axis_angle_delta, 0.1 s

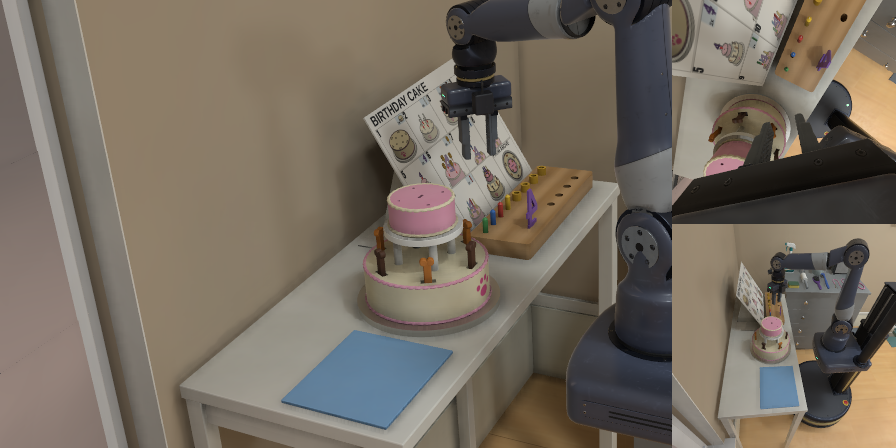R 420 -142 1062, 0 1 -100, -74 -68 -1, 34. Base. Camera -323 1450 1740, 50 -76 -41, -85 -51 -11

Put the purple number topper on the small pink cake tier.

position: -1.7 -4.3 -1.5; rotation: -0.03 0.02 -1.00 15.0; gripper: 2.1
base: 0.0 0.0 0.0
